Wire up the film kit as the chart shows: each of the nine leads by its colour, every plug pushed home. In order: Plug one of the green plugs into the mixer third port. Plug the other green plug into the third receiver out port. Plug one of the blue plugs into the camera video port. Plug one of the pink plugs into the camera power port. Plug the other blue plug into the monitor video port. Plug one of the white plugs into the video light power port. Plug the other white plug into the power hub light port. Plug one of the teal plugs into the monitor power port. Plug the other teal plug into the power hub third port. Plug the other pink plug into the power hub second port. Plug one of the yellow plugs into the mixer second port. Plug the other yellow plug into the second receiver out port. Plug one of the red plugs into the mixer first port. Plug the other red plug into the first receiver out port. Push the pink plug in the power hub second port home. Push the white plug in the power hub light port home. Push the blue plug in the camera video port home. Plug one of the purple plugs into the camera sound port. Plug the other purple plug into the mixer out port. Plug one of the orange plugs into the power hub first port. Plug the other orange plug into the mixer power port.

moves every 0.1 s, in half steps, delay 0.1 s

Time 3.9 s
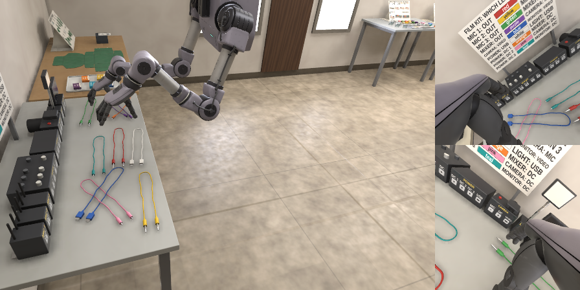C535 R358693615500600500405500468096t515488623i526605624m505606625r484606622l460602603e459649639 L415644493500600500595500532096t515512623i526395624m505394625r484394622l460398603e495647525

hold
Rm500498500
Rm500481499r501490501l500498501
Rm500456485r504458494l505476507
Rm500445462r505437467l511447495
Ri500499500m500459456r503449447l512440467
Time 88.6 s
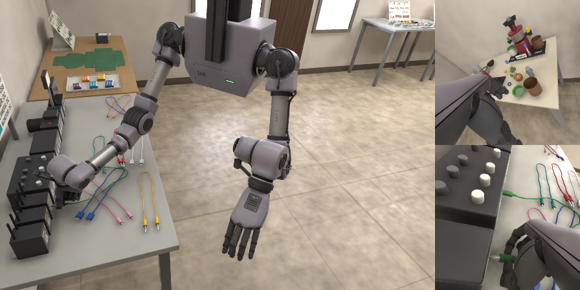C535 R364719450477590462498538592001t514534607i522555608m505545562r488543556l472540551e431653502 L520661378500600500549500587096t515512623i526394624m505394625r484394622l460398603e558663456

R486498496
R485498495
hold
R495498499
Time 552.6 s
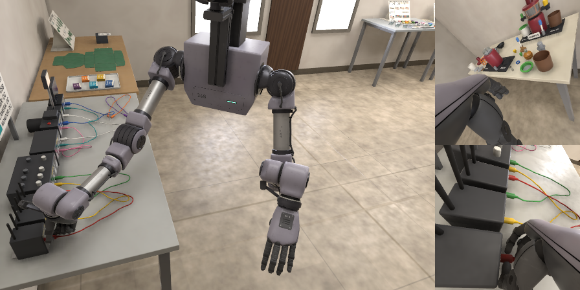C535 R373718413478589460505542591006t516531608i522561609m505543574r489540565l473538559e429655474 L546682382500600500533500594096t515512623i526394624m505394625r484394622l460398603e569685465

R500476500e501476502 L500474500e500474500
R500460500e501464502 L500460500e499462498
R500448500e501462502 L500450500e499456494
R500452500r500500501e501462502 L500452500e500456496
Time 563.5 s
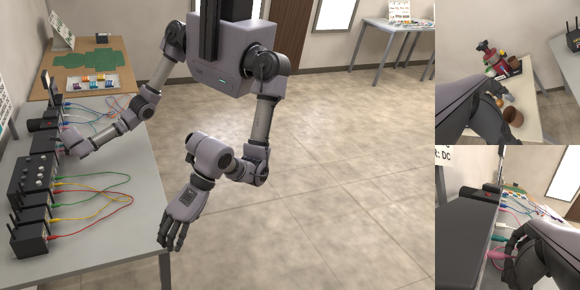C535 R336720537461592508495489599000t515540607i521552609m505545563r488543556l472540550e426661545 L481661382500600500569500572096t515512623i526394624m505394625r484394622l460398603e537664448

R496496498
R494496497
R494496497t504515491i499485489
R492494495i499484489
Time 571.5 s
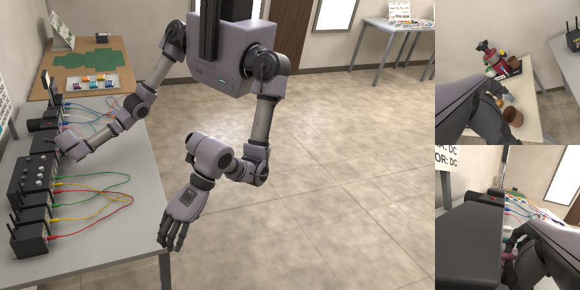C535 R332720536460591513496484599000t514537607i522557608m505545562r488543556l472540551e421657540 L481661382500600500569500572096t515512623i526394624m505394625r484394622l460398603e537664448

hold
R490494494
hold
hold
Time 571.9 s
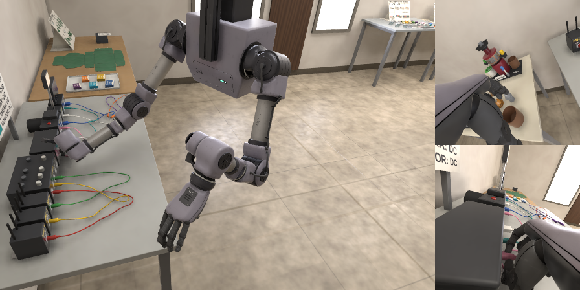C535 R332719536460591513496484599000t513538607i522557608m505545562r488543556l472540551e421657539 L482661382500600500569500572096t515512623i526394624m505394625r484394622l460398603e537664448

hold
hold
R490498494
hold
R489494493
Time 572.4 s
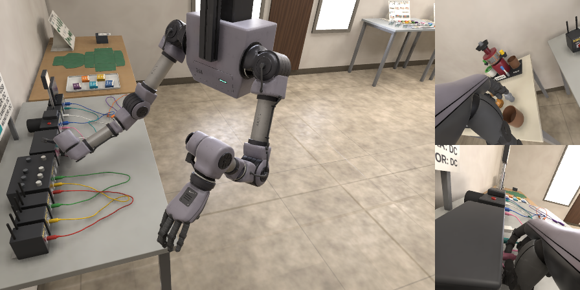C535 R332720536460591513496484599000t513538607i522557608m505545562r488543556l472540551e421656539 L482661382500600500569500572096t515512623i526394624m505394625r484394622l460398603e537664448

R486494492
hold
hold
R491494493
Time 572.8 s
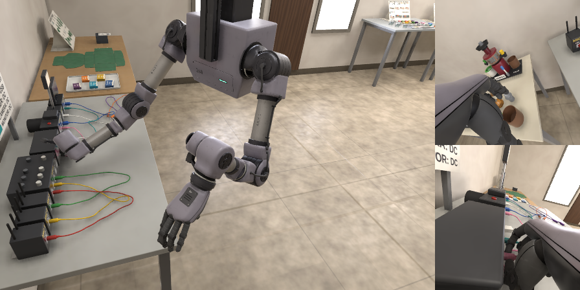C535 R331720536460591513496484599000t513538607i522557608m505545562r488543556l472540551e420656539 L482661382500600500569500572096t515512623i526394624m505394625r484394622l460398603e537664448

R495494496
R496496498
R499498498
hold
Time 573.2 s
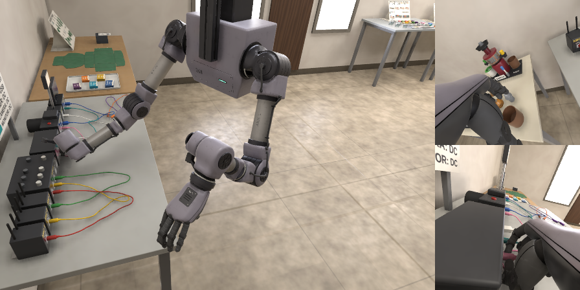C535 R332719536460591512496485599000t513538607i522557608m505545562r488543556l472540551e421657540 L482661382500600500569500572096t515512623i526394624m505394625r484394622l460398603e537664448

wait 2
Rt504515493i499485492m500500501
Rt503506497i499493496m500499505r500499504l500498503
Rt502497500i500502500m500498508r500500506l501497506
R497498499t502493501i501505501m500500506r500498509l500499505
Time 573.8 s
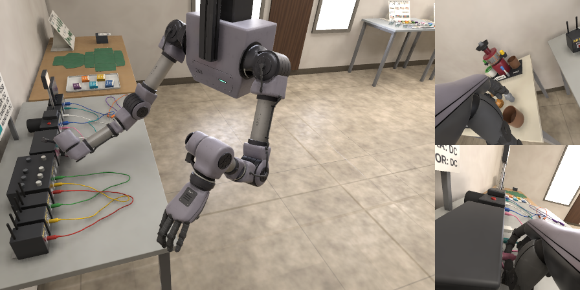C535 R332719536460591513496484599000t514536607i522558609m505543567r488542560l473538554e421657540 L481661382500600500569500572096t515512623i526394624m505394625r484394622l460398603e537664448

Rt502493501i501506501m500500506l500499505
Rm500500505l500500504
Rt500498500i500501500
Rt500501500l500500501
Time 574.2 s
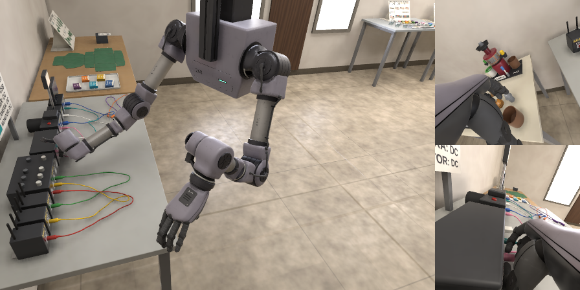C535 R331719536460591512495485599008t516530608i522563610m505543574r489540566l473538560e421657540 L481661382500600500569500572096t515512623i526394624m505394625r484394622l460398603e537664448

Rt500501500
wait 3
R499494498
R499486498
R497478499
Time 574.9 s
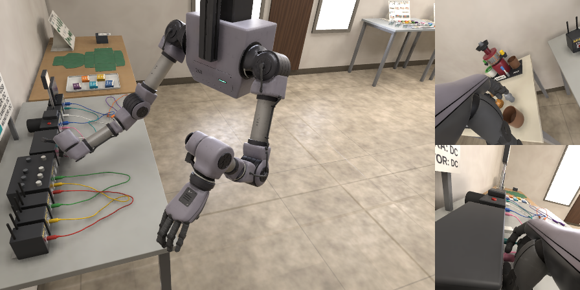C535 R331718535460591512496485599007t516531608i522562609m505543574r489540566l473538560e421657540 L481661382500600500569500572096t515512623i526394624m505394625r484394622l460398603e537664448

R498472504
R499466510497500502500
R499466519489500502500
R499474533482498497500
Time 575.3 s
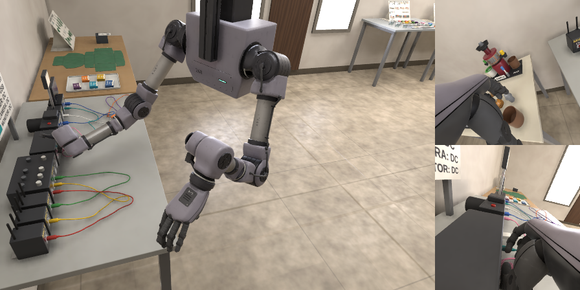C535 R331712537459591510496487599007t516531608i522562609m505543574r489540566l473538560e423660545 L481661382500600500569500572096t515512623i526394624m505394625r484394622l460398603e537664447

R498484543478498494500
R492488546479498492500
R489492544477498488500
R487498540477500488500
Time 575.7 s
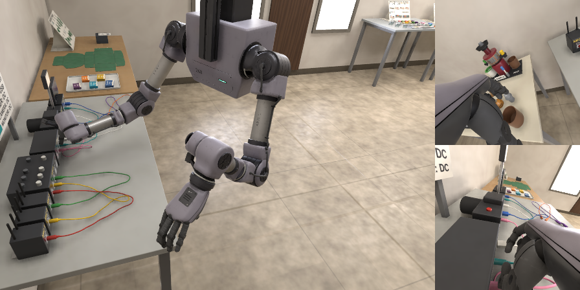C535 R331709544463593497494500600007t516531608i522562609m505543574r489540566l473538560e423661556 L481661382500600500569500572096t515512623i526394624m505394625r484394622l460398603e537664447

R487502540479502487500
R486508536479500487500
R484508528476500491500
R486512524478500494500
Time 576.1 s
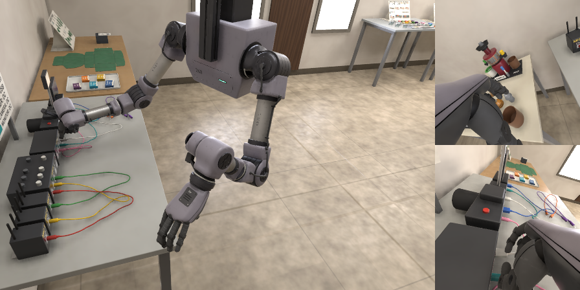C535 R327709552472594479495520598007t516531608i522562609m505543574r489540566l473538560e417658571 L481661382500600500569500572096t515512623i526394624m505394625r484394622l460398603e537664447

R489512520482498497500
R492510514486498499500
R494506510490500499500
R498502504495500499500
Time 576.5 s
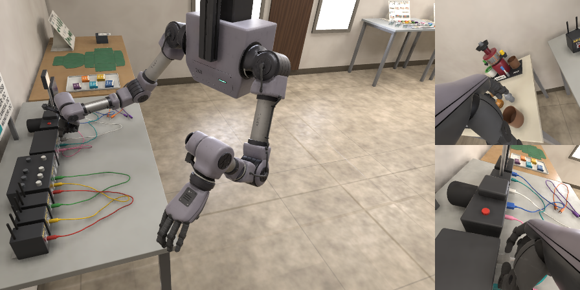C535 R325712556474591467495533594007t516531608i522562609m505543574r489540566l473538560e416656578 L481661382500600500569500572096t515512623i526394624m505394625r484394622l460398603e537664447

hold
R500500500
hold
hold
R501500502t500503500i500497500
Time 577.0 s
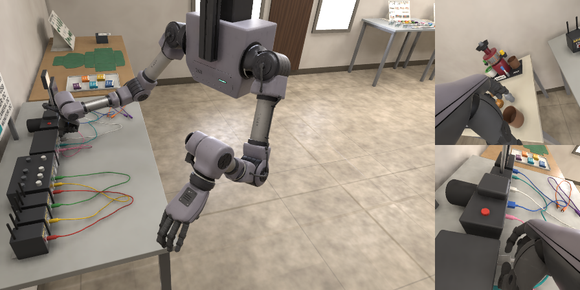C535 R325712556474590466495534594007t516531608i522562609m505543574r489540566l473538560e416655578 L481661382500600500569500572096t515512623i526394624m505394625r484394622l460398603e537664448

R506502503500502500500t500501499i500498499
R509502504t500507497i499493497m500500498r500500498l500500498
R509504504t500501500i500498500m500501500r500499500l500500501
R509504504497502499500t500501500i500498500l500501500
